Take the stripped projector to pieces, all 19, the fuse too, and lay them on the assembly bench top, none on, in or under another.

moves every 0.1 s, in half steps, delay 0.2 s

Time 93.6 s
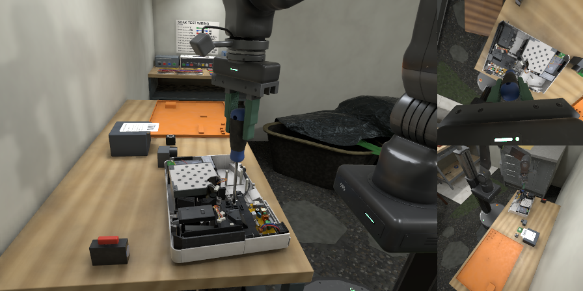C524 R510546362500600500424500566032e587438376

R502502500500392500500
R502502502500392498500
R502504502500390498500
R502504502500390500500
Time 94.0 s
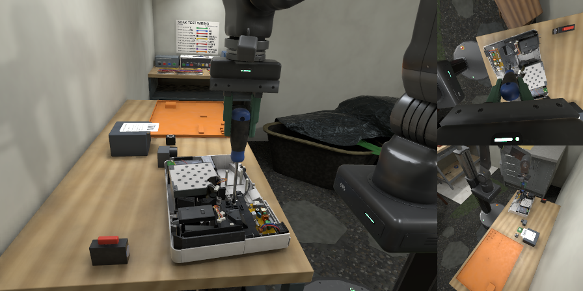C524 R510546362501600500401501489032e587438376

R502504502500392500500
R502504502500392500500
R502504502500392500500
R502504502500392500500
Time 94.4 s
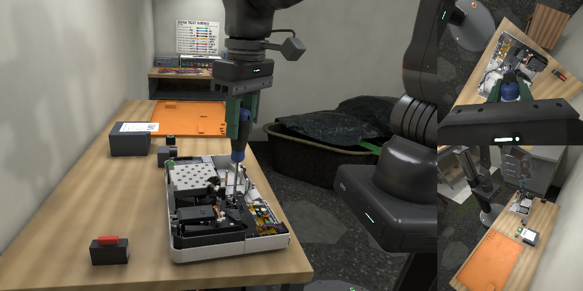C524 R510546362501600500440500420032e587438376

R502504502500398500500
R500504502502436500500
R500504502502478500500
hold
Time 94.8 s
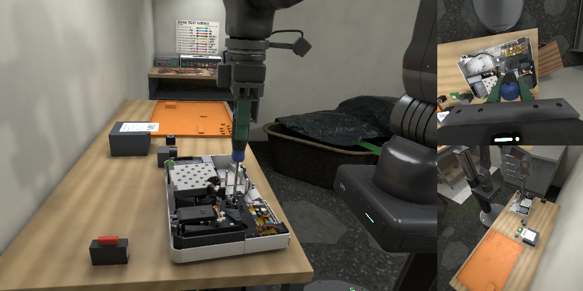C524 R510546362500600500511500401032e587438376

hold
R502498502
R502494504
R500490504
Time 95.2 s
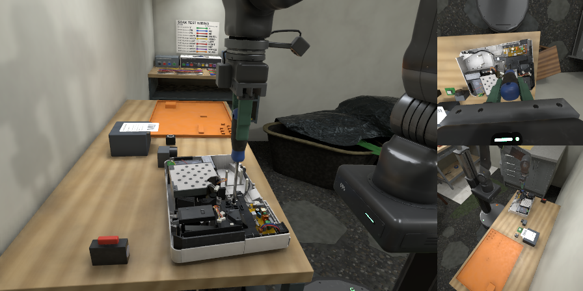C524 R510546362501600500515500401032e587438376

R500490504502508500500
R502494502500544500500
R502496500500584500500
R500498500500604500500
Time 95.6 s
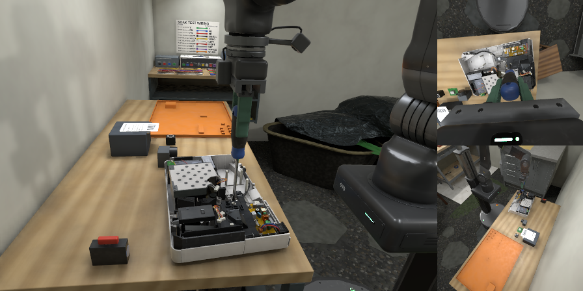C524 R510544363501600501508501400032e587438377

R500498500502608502500
R500498500502608502500
R502498500500608502500
R502500500500606500500
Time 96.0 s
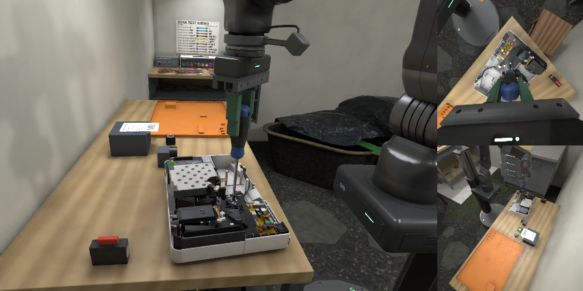C524 R510544363501600501436501423032e587438377

R502498502500606500500
R502498500500608500500
R502498500502608500500
R502498500502608500500
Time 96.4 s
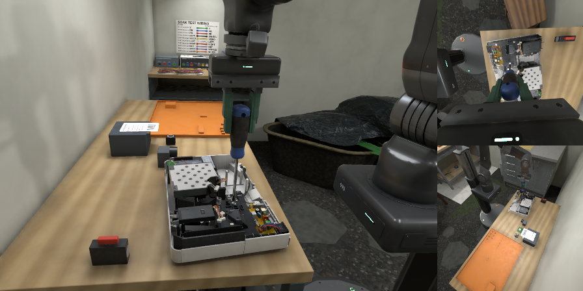C524 R510544363501600500400501494032e587438377

R502498500500608502500
R502498502500608502500
R502498502500608500500
R502500500500608500500
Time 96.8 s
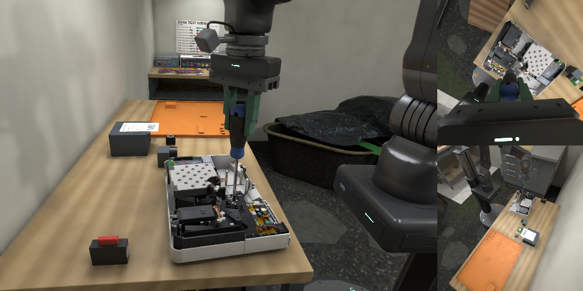C524 R510544362501600501428500569032e588438377

R502500500502608500500
R502498500502606500500
R502498502500606502500
R502498502500608502500
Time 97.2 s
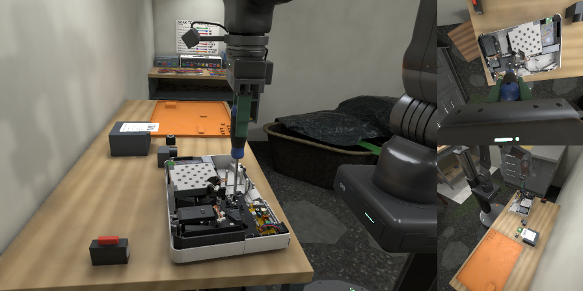C524 R510544362501600501501499600032e587438376

R502498502500608502500
R502500500500608500500
R502500500500608500500
R502498500502608500500
